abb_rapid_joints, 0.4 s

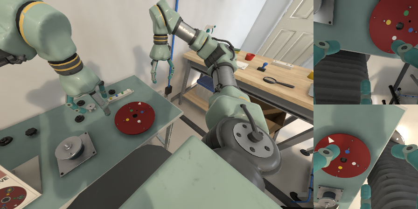R joints 95 62 -68 98 -144 158 -17, 429 -381 239, -10 10 -99, -98 16 12, 84, tips 0 -50 146, 43 25 147, -43 25 147. L joints 105 6 -76 98 -120 124 4, 413 -68 261, 6 -5 -100, 67 -74 8, 84, tips 0 50 147, 43 -25 147, -43 -25 147. Torso joints 324. Base. Camera 84 -62 538, 51 -44 -74, -66 -75 0
T_ROB_R: MoveAbsJ [94.6,62.0,-67.9,98.4,-143.8,158.0,-17.2], vmax, fine, tool0;
T_ROB_R: g_MoveTo 84.2;
T_ROB_R: Set_thumb [0.0,-50.5,146.2];
T_ROB_R: Set_index [43.3,24.7,146.5];
T_ROB_R: Set_middle [-43.3,24.9,146.5];
T_ROB_L: MoveAbsJ [104.7,5.8,-76.2,97.8,-120.3,123.9,4.2], vmax, fine, tool0;
T_ROB_L: g_MoveTo 83.6;
T_ROB_L: Set_thumb [0.0,49.9,146.9];
T_ROB_L: Set_index [43.0,-24.9,146.7];
T_ROB_L: Set_middle [-43.1,-25.1,146.7];
Set_torso [324.2];
Set_base [0.0,0.0,0.0];

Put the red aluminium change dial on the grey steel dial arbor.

T_ROB_R: MoveAbsJ [94.7,61.8,-68.0,98.3,-143.9,158.1,-17.1], vmax, fine, tool0;
T_ROB_R: g_MoveTo 84.1;
T_ROB_R: Set_index [43.4,25.3,146.2];
T_ROB_R: Set_middle [-43.2,25.5,146.5];
T_ROB_L: MoveAbsJ [104.6,6.0,-76.2,97.8,-120.3,123.8,4.0], vmax, fine, tool0;
T_ROB_L: g_MoveTo 84.3;
T_ROB_L: Set_thumb [0.0,49.7,146.9];
T_ROB_L: Set_index [43.2,-25.2,146.7];
T_ROB_L: Set_middle [-43.4,-25.4,146.7];
Set_base [-4.2,-16.5,-1.1];
